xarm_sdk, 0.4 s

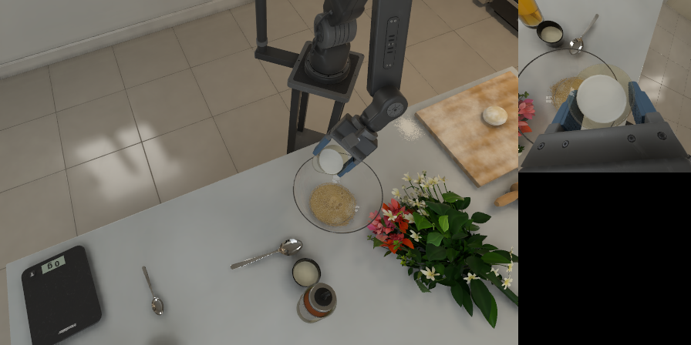R 330 100 206, 53 -44 -72, -25 -90 37, 68. Camera 748 107 900, -42 -20 -89, -37 93 -3
arm.set_servo_cartesian([329.8, 99.8, 206.0, 153.1, -35.9, 1.2])
arm.set_gripper_position(612)

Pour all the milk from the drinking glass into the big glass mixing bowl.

arm.set_servo_cartesian([328.9, 98.1, 204.4, 150.8, -33.6, 5.4])
arm.set_gripper_position(526)
